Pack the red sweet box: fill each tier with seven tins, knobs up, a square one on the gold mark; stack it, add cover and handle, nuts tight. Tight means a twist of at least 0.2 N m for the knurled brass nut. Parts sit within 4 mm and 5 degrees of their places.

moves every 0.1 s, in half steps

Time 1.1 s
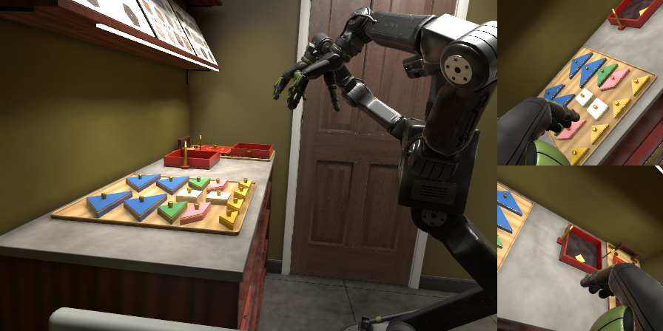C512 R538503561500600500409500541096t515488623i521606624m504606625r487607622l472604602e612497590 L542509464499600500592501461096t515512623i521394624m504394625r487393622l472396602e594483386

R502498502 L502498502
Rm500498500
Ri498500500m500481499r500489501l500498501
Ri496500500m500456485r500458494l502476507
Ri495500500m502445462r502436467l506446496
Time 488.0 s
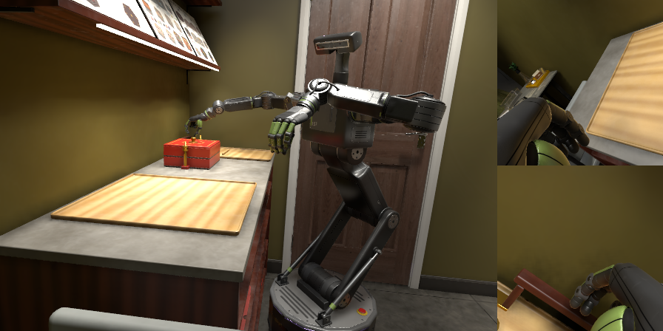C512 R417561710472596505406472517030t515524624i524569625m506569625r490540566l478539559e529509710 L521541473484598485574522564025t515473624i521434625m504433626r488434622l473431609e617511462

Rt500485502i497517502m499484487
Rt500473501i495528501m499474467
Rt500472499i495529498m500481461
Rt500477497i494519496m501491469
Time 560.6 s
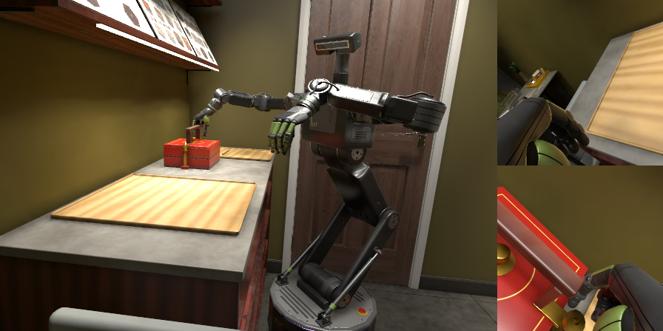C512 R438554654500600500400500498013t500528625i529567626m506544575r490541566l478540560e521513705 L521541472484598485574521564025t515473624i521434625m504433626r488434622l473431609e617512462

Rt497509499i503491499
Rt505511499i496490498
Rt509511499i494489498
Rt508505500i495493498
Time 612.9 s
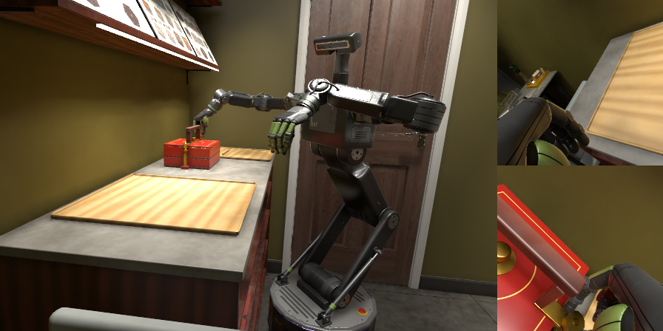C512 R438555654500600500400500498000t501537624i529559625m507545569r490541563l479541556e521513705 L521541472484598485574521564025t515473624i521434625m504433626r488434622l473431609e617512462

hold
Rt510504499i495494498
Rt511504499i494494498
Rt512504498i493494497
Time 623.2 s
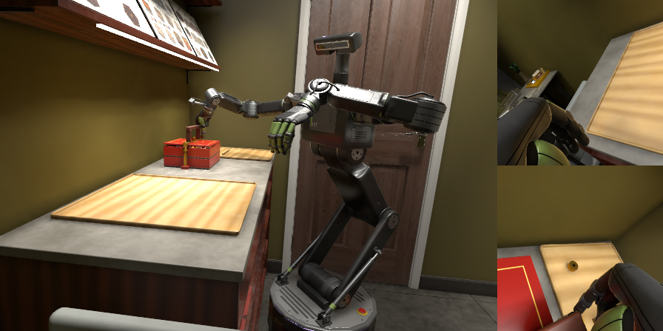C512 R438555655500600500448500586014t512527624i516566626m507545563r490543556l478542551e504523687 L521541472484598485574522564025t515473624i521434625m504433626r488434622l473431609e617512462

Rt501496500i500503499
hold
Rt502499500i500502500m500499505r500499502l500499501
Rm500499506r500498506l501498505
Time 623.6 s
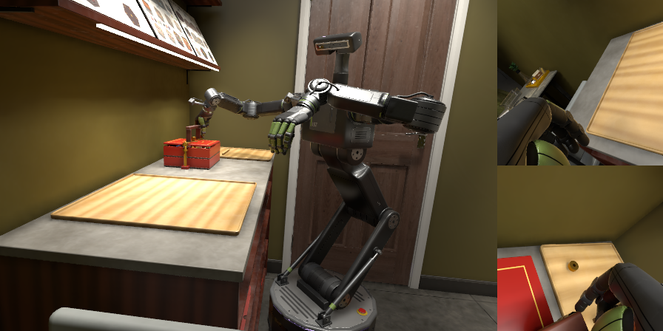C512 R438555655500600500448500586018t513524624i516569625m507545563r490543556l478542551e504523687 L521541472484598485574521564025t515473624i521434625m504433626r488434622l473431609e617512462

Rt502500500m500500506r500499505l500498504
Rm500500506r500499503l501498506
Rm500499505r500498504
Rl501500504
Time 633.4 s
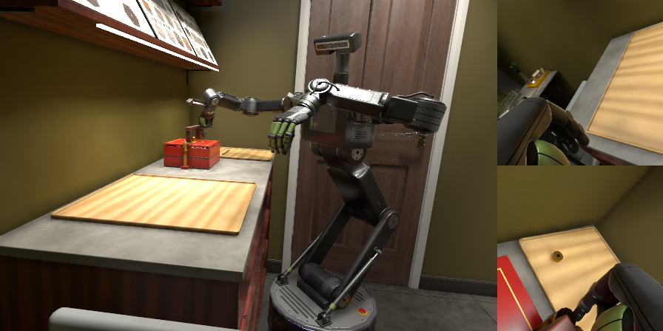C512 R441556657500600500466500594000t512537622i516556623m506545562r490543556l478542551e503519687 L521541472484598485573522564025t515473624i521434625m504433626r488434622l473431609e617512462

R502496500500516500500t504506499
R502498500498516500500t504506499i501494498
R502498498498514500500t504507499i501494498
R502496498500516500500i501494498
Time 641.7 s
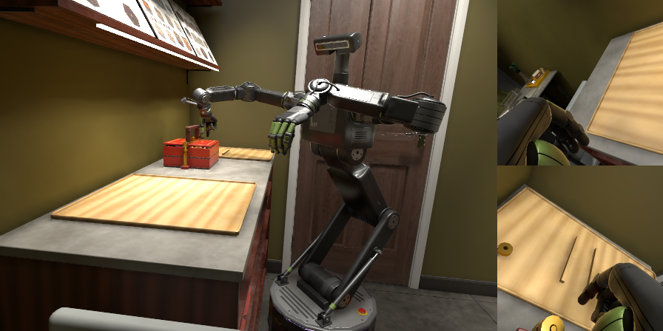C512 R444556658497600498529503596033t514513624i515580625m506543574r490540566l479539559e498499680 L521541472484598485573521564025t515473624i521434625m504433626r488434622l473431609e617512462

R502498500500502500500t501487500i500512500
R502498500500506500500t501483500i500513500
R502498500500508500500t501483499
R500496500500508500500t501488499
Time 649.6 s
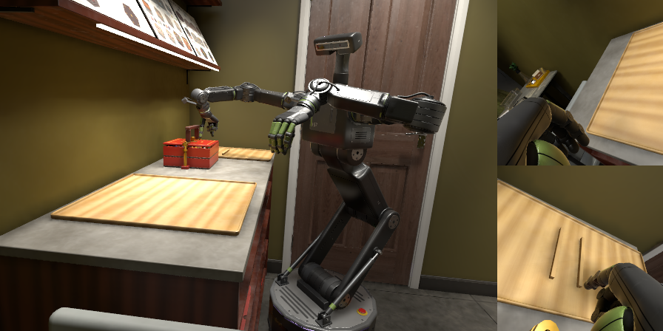C512 R445556658495600499546503589071t513488623i515606624m506543574r490540566l479539559e497499678 L521541472484598485574522564025t515473624i521434625m504433626r488434622l473431609e617512462

R500496500500508500500t506497499
R500498500500510500500t507497499
R498498500500510502500t509497499
R498498502500510502500t508497499
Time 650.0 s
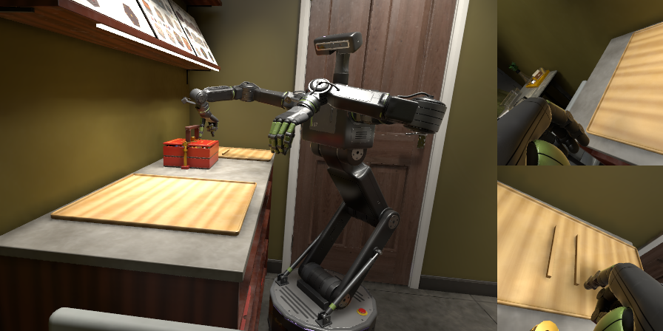C512 R446556658495600500551503586070t510489623i515606624m506543574r490540566l479539559e497499677 L521541472484598485574521564025t515473624i521434625m504433626r488434622l473431609e617512462

R498498502500510500500t511496499e499492492
R496498503500508500500t508497499
hold
Rt513497499
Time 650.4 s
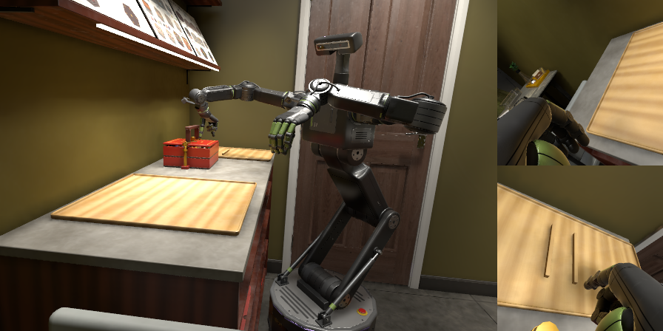C512 R446556658496600500554502584069t508490622i515606624m506543574r490540566l479539559e497498676 L521541472484598485573521564025t515473624i521434625m504433626r488434622l473431609e617512462

R498498502498504502500t507498499
Rt511498499
Rt509498499
R502498502500500500500t510498500
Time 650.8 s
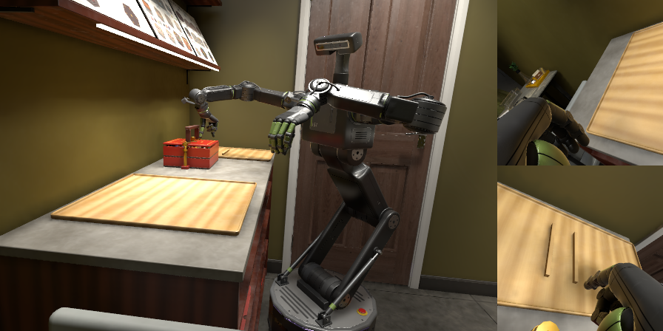C512 R446557658495600500554503584068t508491622i515606624m506543574r490540566l479539559e497498676 L521541472484598485574521564025t515473624i521434625m504433626r488434622l473431609e617512462

Rt510498500
Rt509499500
R498498502t506500500
Rt508500500
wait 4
Rt508500500
hold
hold
hold
Rt508500501
hold
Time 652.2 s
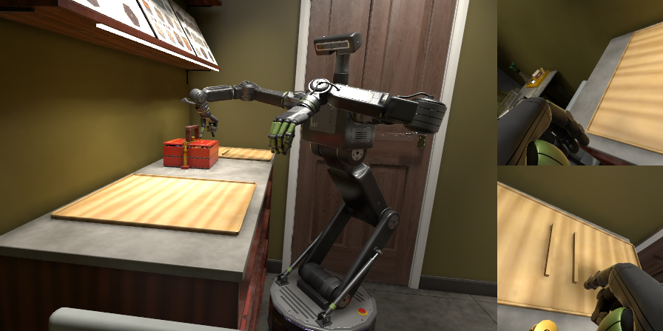C512 R446556658496600500553503584068t510491622i515606624m506543574r490540566l479539559e497498676 L521541472484598485574521564025t515473624i521434625m504433626r488434622l473431609e617512462

hold
hold
Rt508500500
hold
R499498504
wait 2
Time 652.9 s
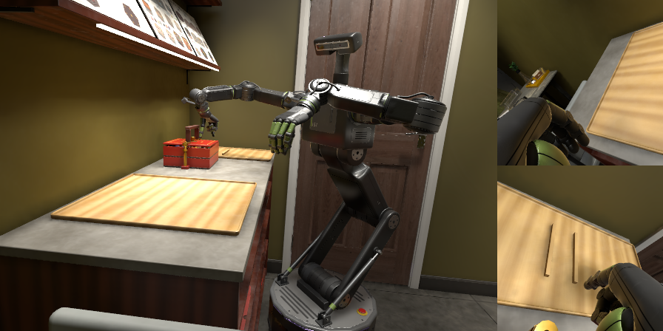C512 R446556658496600500553503584068t511492623i515606624m506543574r490540566l479539559e497498676 L521541472484598485574521564025t515473624i521434625m504433626r488434622l473431609e617512462

R498492502
R498488502
R500486502e501486496
R500486502e501484496
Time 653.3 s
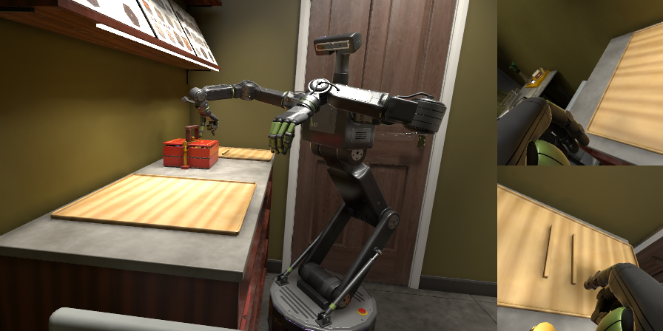C512 R446555658496600500554502584065t512494623i515606624m506543574r490540566l479539559e497497676 L521541472484598485574521564025t515473624i521434625m504433626r488434622l473431609e617512462

R498484502e502486498
R498484502e502490498
hold
R500494502
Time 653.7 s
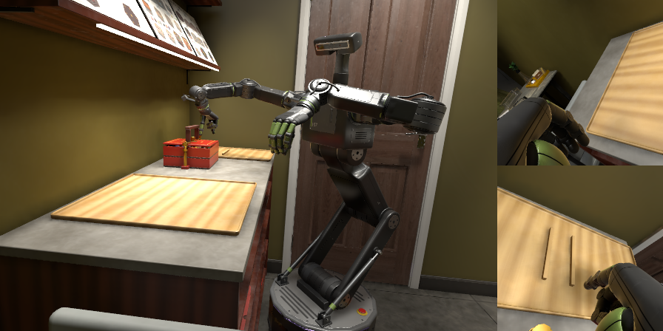C512 R446553658496600500554502584064t512495624i515606624m506543574r490540566l479539559e497495676 L521541472484598485574521564025t515473624i521434625m504433626r488434622l473431609e617512462

hold
hold
R500498502500498502500
R500498502498480502500t503497499
R498498502498462500500t503497499
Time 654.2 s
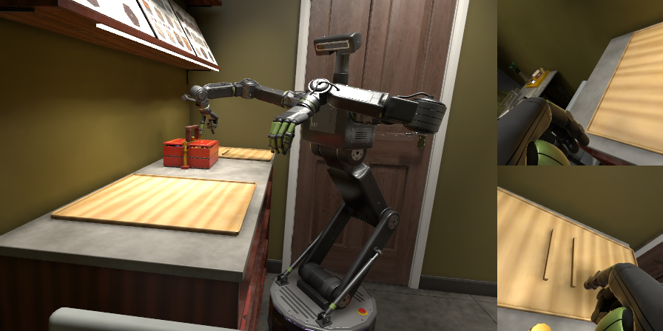C512 R446553658495600499548503588065t515494623i515606624m506543574r490540566l479539559e498495677 L521541472484598485574521564025t515473624i521434625m504433626r488434622l473431609e617512462

R502498502500506500500t502498499
Rt502496500
Rt498496500
Rt502495500
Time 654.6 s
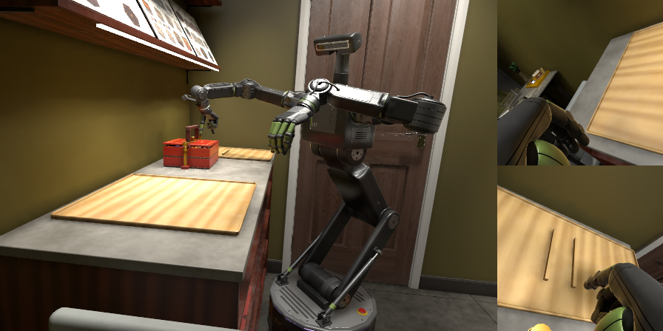C512 R446553658495600499550503586067t514493623i515606624m506543574r490540566l479539559e498495677 L521541472484598485574521564025t515473624i521434625m504433626r488434622l473431609e617512462

Rt503494499
R500498498500502500500t505494498
R500498498500504500500
R500498498500508500500t506494498
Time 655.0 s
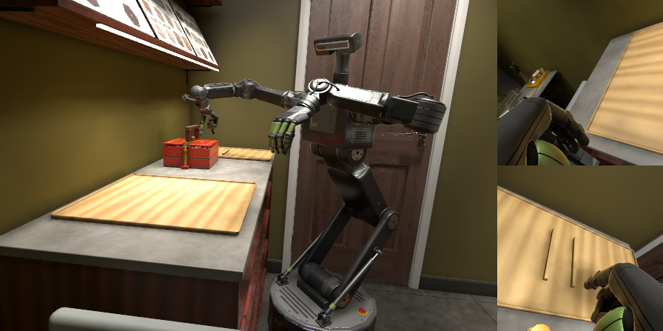C512 R446553658496600500551503586068t513492623i515606624m506543574r490540566l479539559e498495677 L521541472484598485574522564025t515473624i521434625m504433626r488434622l473431609e617512462

R500498500500510502500t505495498
R500496500500510502500t504495498e497492492
R498496500500510500500t504496499e498490490
R498496500500510500500t507497499e496494491
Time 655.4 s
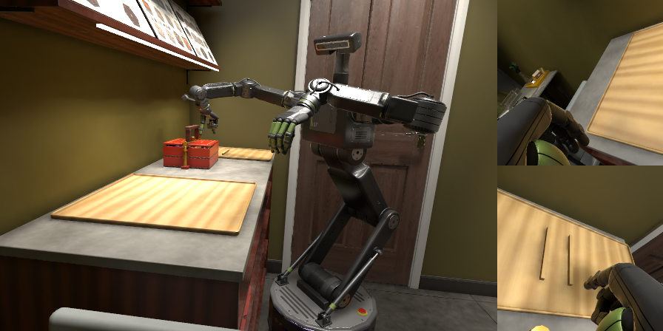C512 R446553658496600500556502583067t510492622i515606624m506543574r490540566l479539559e497494675 L521541472484598485573522564025t515473624i521434625m504433626r488434622l473431609e617512462

R500498500500510502500t508498500e497498494
R498498500500510502500e497498492
R498498502500510500500t509499500e499498492
hold
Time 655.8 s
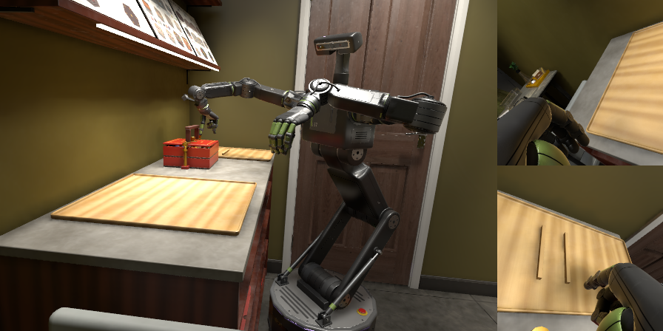C512 R446553658496600501561502579066t509493623i515606624m506543574r490540566l479539559e497494674 L521541472484598485574521564025t515473624i521434625m504433626r488434622l473431609e617512462

hold
hold
hold
R500498502500500500500
hold
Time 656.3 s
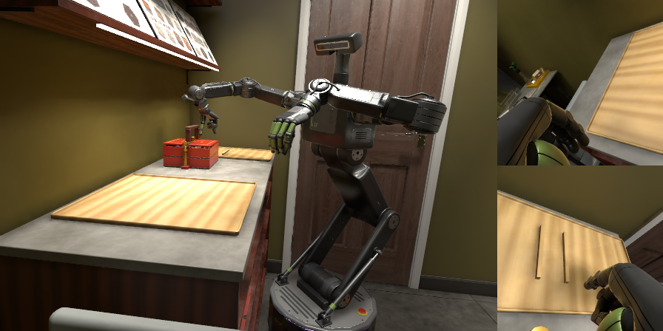C512 R447552657496600500560502580066t510494623i515606624m506543574r490540566l479539559e497494674 L521541472484598485574521564025t515473624i521434625m504433626r488434622l473431609e617512462

hold
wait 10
R499494504
R499490504
R499486504e501486496
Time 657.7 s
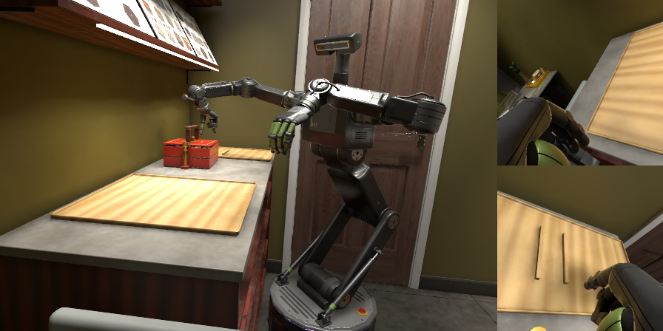C512 R447552658497600501560501580065t511495623i515606624m506543574r490540566l479539559e497494674 L521541472484598485574521564025t515473624i521434625m504433626r488434622l473431609e617512462

R500484502e503482493
R500484502e501486496
R500486502t502497499e501490496
R500488500t504497499
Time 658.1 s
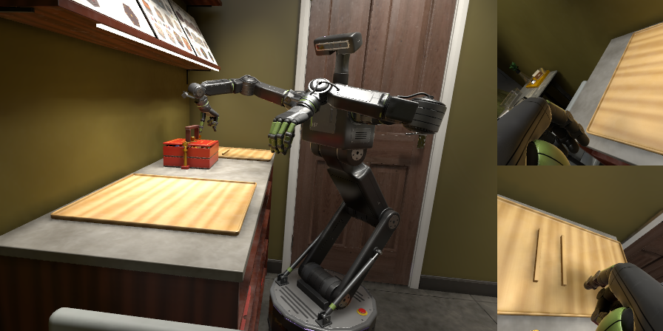C512 R447549658497600501561502580065t514495623i515606624m506543574r490540566l479539559e497490674 L521541472484598485574522564025t515473624i521434625m504433626r488434622l473431609e617512462

R500494500t505497500
Rt504497500
Rt505497500
R500498500500498500500
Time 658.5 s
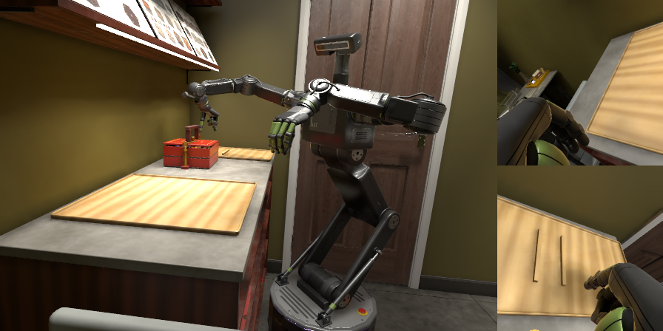C512 R447549658496600501560502580064t513495624i515606624m506543574r490540566l479539559e497490673 L521541472484598485574522564025t515473624i521434625m504433626r488434622l473431609e617512462

R498498502500478500500t503497499
R500498502498458500500t505496499
R502498500500508500500t505496499
Rt501496500
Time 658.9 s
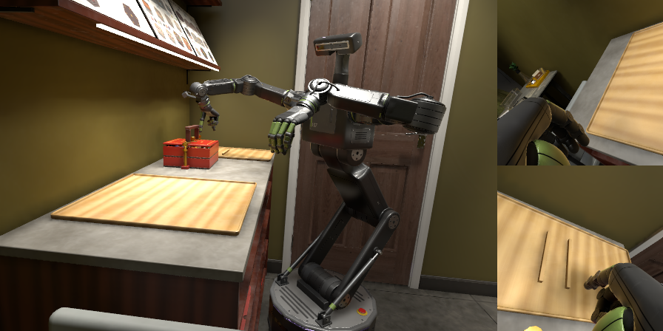C512 R447549658496600500553502585067t516493623i515606624m506543574r490540566l479539559e498490675 L521541472484598485574522564025t515473624i521434625m504433626r488434622l473431609e617512462

hold
Rt503496500
Rt504495499
hold
R500500502500504500500t505496498
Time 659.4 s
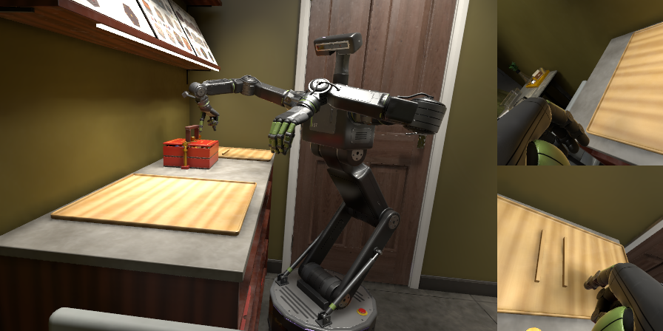C512 R447549658496600501558502582069t512490623i515606624m506543574r490540566l479539559e498491674 L521541472484598485574521564025t515473624i521434625m504433626r488434622l473431609e617512462

R500500502500508500500t506497499
R500498502500510500500t507497499
R498498502500510500500t506498499e496494491
R498498502500510500500t507499500e498492488
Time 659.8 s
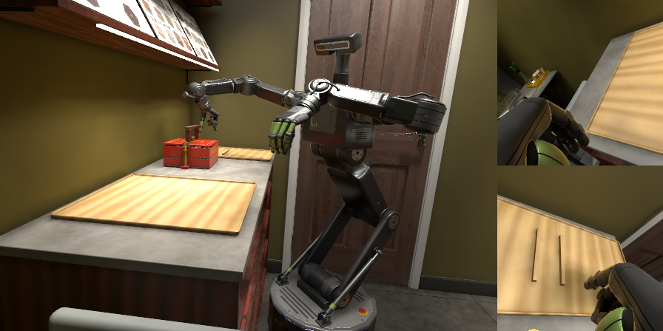C512 R447549657497600501562501579069t510490622i515606624m506543574r490540566l479539559e497490673 L521541472484598485573522564025t515473624i521434625m504433626r488434622l473431609e617512462

R498498502500512500500t507500500
R499498504500512502500t511501500
R499498504500512502500t510500500
R499498504500510500500t509499500
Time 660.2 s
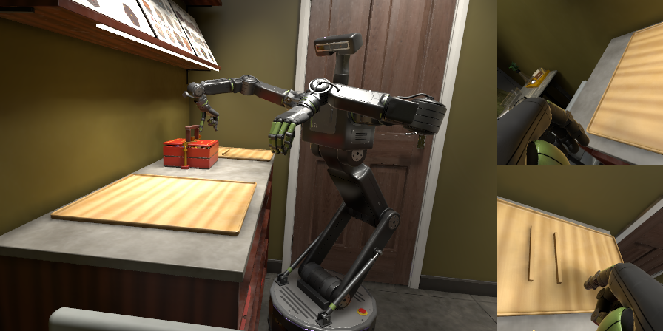C512 R447549657497600501567501575066t509494623i515606624m506543574r490540566l479539559e497490672 L521541472484598485573522564025t515473624i521434625m504433626r488434622l473431609e617512462

R497498505500508500500t509498500
hold
hold
hold
R500500502500500500500
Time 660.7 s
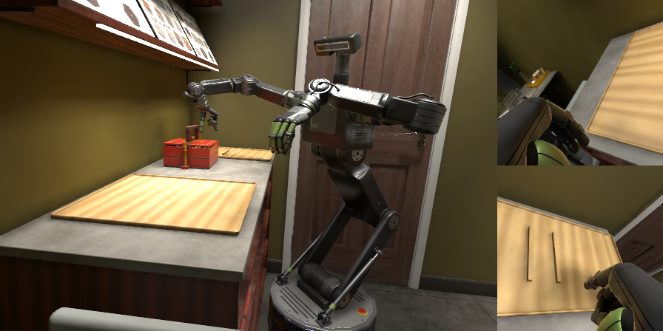C512 R447548657497600501567501574065t509494623i515606624m506543574r490540566l479539559e497490672 L521541472484598485574521564025t515473624i521434625m504433626r488434622l473431609e617512462

hold
hold
R499500504
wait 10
R499498504
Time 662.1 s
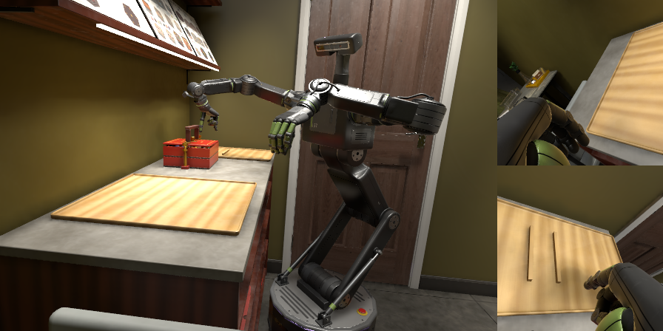C512 R447548657497600501567501575065t511495623i515606624m506543574r490540566l479539559e497490672 L521541472484598485574521564025t515473624i521434625m504433626r488434622l473431609e617512462

Re499492494
hold
R498498502
hold
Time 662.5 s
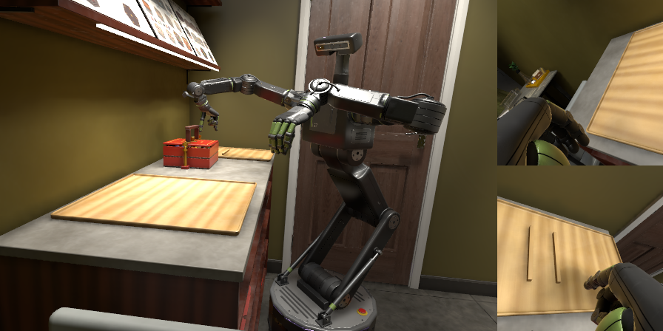C512 R447548657497600501567501575065t511495623i515606624m506543574r490540566l479539559e497489672 L521541472484598485574521564025t515473624i521434625m504433626r488434622l473431609e617512462

hold
R499492504t503497499
R499488504t508497499
R498486502e501490492
R498486500t503498500e500486490
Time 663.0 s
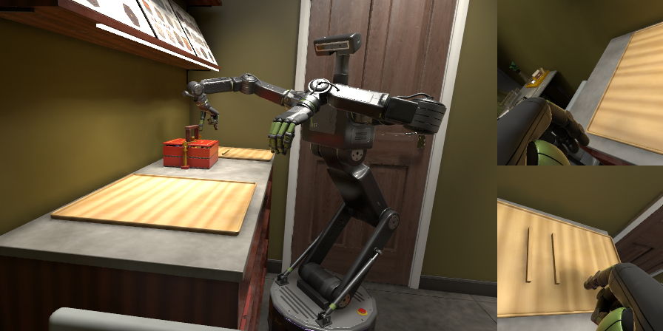C512 R447547657498600501567501574064t511495623i515606624m506543574r490540566l479539559e497488671 L521541472484598485574521564025t515473624i521434625m504433626r488434622l473431609e617512462

R498482502t502497500e501488492
R498484502t507496500e501490494
R498492502
Rt507496499
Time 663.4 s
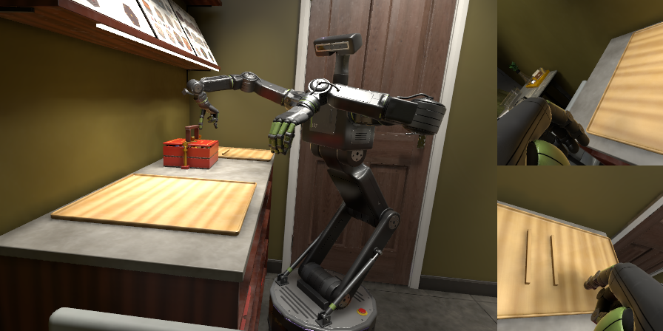C512 R447545657498600501567501574063t511496624i515606624m506543574r490540566l479539559e498486670 L521541472484598485574521564025t515473624i521434625m504433626r488434622l473431609e617513462

hold
Rt507495499
R498496502498498500500
R500496500498478500500t508494499
R500496500500456502500
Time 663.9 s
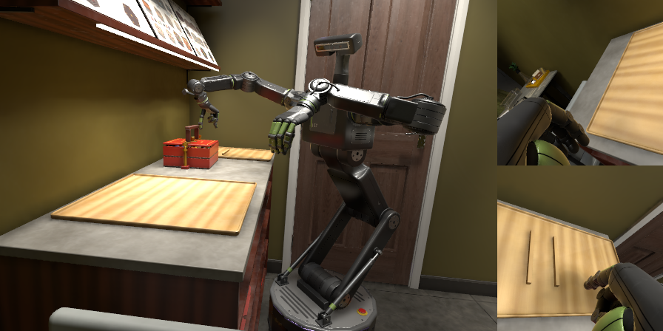C512 R447545657498600500561501579063t514496623i515606624m506543574r490540566l479539559e498486671 L521541472484598485574521564025t515473624i521434625m504433626r488434622l473431609e617513462

R502498502500508500500
Rt502498500
Rt502498500
Rt505499500
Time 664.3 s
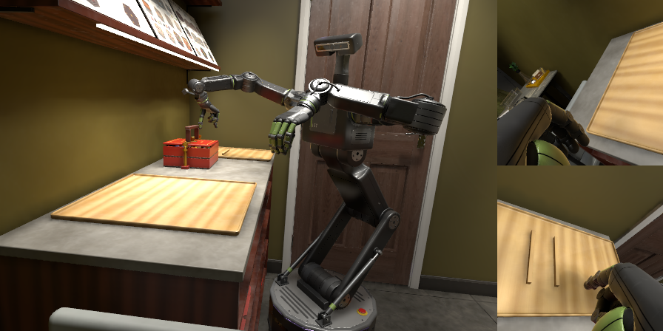C512 R448545657498600501563501577067t513493623i515606624m506543574r490540566l479539559e498486671 L521541472484598485573521564025t515473624i521434625m504433626r488434622l473431609e617513462

Rt506499500
R499500504500504500500t507499500
R499500504500518500500e495496487
R498500502500534500500t508498500e492494477
R498500502500542500500e491494473
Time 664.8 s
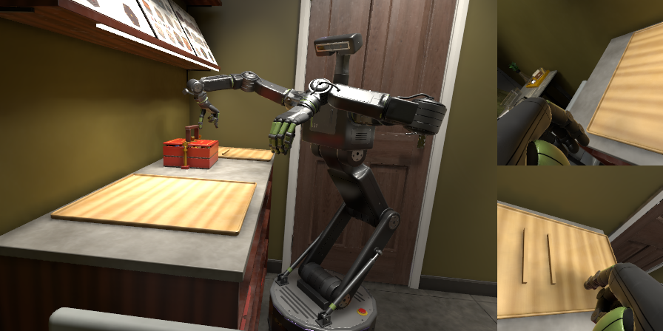C512 R448545657498600501571501570065t510495623i515606624m506543574r490540566l479539559e497485669 L521541472484598485573522564025t515473624i521434625m504433626r488434622l473431609e617512462

R497500507500542500500e491498475
R494500509500540500500t513496500e491498475
R492502512500528500500e492500481
R492502510t514494500e494502489
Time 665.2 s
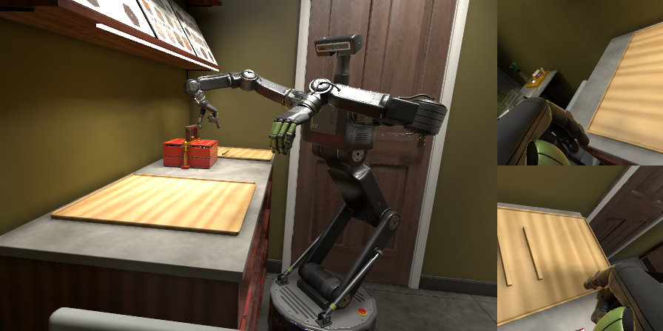C512 R448544657498600501585501552061t507498623i515606624m506543574r490540566l479539559e496484665 L521541472484598485573522564025t515473624i521434625m504433626r488434622l473431609e617513462

Re495504495
hold
Rt515492499
hold
R494508509t514492499
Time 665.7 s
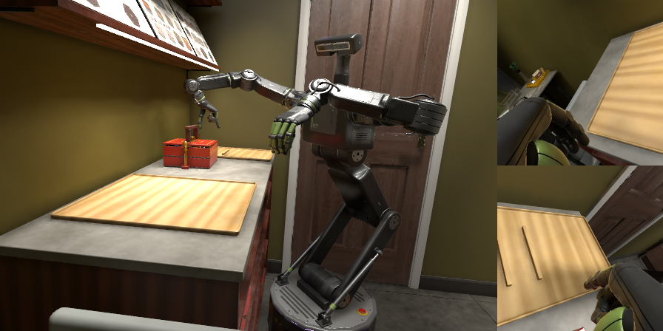C512 R448544657498600501586501552060t508499623i515606624m506543574r490540566l479539559e496484665 L521541472484598485573522564025t515473624i521434625m504433626r488434622l473431609e617513462

R494512509t512492499
R492518510
R491520508
R491518506
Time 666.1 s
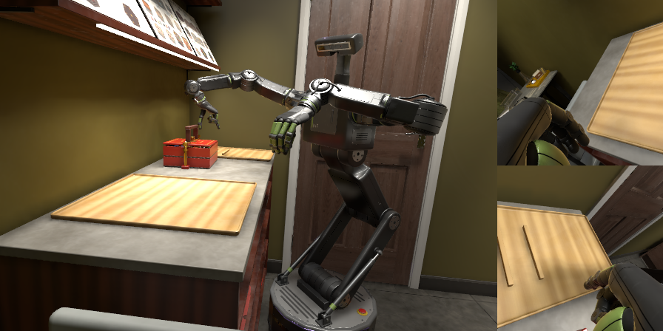C512 R448545657497600500586503551060t509500623i515606624m506543574r490540566l479539559e496485666 L521541472484598485573522564025t515473624i521434625m504433626r488434622l473431609e617513462

R494500503502502498500
hold
Rt509493499
R500502500t499495500
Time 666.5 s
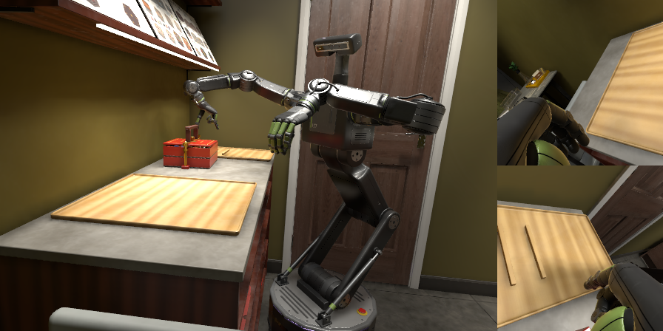C512 R447546658497600501586502551067t521493623i515606624m506543574r490540566l479539559e496485666 L520541472485598485574521564025t515473624i521434625m504433626r488434622l473431609e617513463

Rt496496500
Rt494496500
Rt494498499
Rt494500499
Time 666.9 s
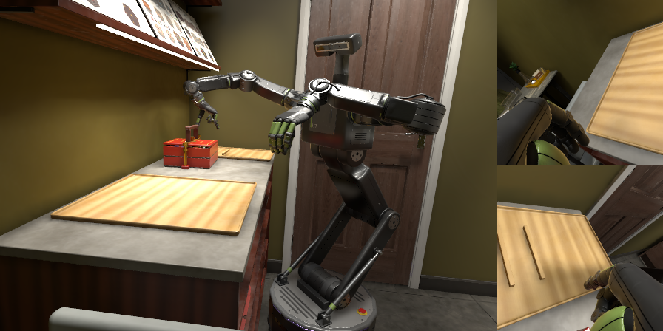C512 R447546658498600501586501550071t518488623i515606624m506543574r490540566l479539559e496485666 L521541472484598485573522564025t515473624i521434625m504433626r488434622l473431609e617513462

hold
Rt495501500
hold
Rt496501500
Rt496502500
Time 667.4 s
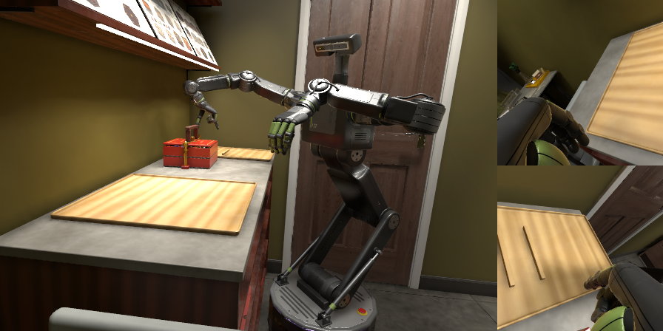C512 R447546658498600501587501550067t515492623i515606624m506543574r490540566l479539559e496485666 L521541472484598485574521564025t515473624i521434625m504433626r488434622l473431609e617513462

hold
Rt497501500
hold
hold
hold
hold
Rt498499499
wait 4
Rt498498500
hold
hold
Rt499499499
Rt499500500
hold
Rt498498499
